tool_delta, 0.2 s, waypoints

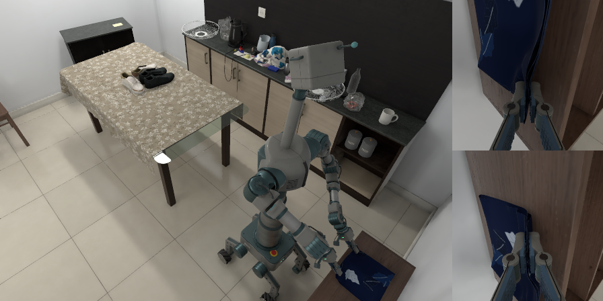R 602 1584 646, 53 64 -55, -45 77 46, 3. L 730 1585 770, 53 65 -55, -45 76 47, 4. Base. Camera 2235, 0 71 70, 100 0 0

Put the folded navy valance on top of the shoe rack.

R501500501500499501513 L500500500500500500512 B500500500
